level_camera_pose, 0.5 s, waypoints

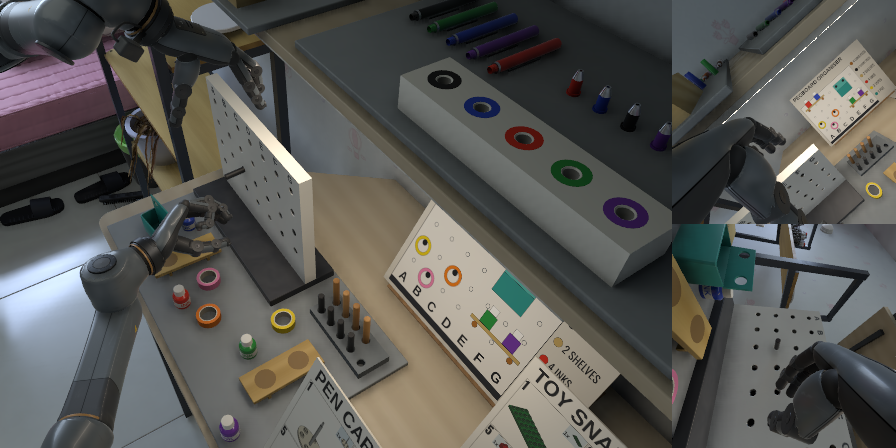R -206 783 728, 86 42 28, -10 -42 90, 27, tips 17 25 123, 26 69 125, 6 69 124, -13 40 67. L -166 489 687, 0 100 0, -90 0 -44, 96, tips 17 13 122, 29 -106 123, 6 -107 125, -18 -107 121. Camera 921, 0 73 69, 100 0 0
R449696432586542528490458590027t500500500i500500500m500500500r500500500 L459622422500600500410500456096t500500500i500500500m500500500r500500500

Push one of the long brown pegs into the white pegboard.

R472695410562578508539461584027i500501500m500500501
